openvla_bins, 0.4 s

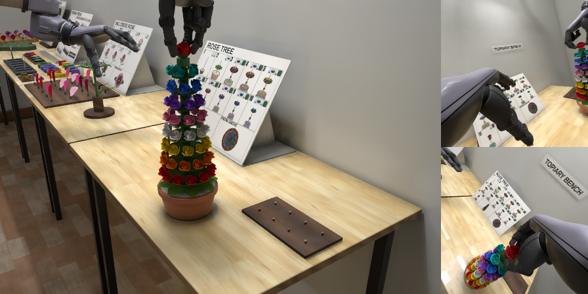R -71 -185 751, -1 92 39, 54 -32 78, 29, tips 15 22 124, 22 66 125, 5 67 125, -12 43 55, -28 40 51. L -283 -234 1090, 59 81 0, -81 58 7, 96, tips 15 12 123, 26 -105 124, 5 -106 125, -16 -106 122, -40 -102 103. Base. Camera 468, 0 -92 -39

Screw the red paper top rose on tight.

128 128 129 128 179 149 37 128 128 128 128 128 128 128 128 128 128 128 128 128 128 128 128 128 128 128 128 128 255 128 128 128 128 128 128 128 128 128 128 128 128 128 128 128 128 128 128
